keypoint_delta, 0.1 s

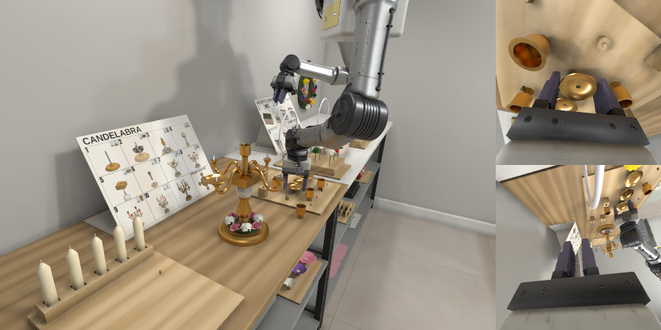R 138 172 1324, -29 82 -49, 85 0 -52, 15. L 180 434 982, 0 100 0, -97 0 24, 57. Base. Camera 473, 1 34 94, 100 -2 0

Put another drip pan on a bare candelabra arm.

R500500500 L500475499506501499495501502 B500500500
